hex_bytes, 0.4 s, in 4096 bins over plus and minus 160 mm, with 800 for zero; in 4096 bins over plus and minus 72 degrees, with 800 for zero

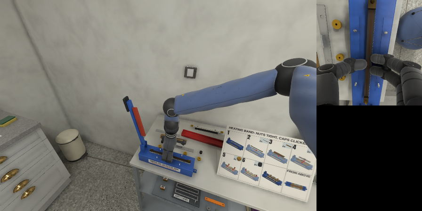R 66 696 518, 0 100 0, -34 0 -94, 7, tips 0 -17 159, 15 12 160, -15 12 160. Camera 767, 0 54 84, 100 0 0

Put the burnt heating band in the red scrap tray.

8028037EA800800800FFF800800800800800800800800800
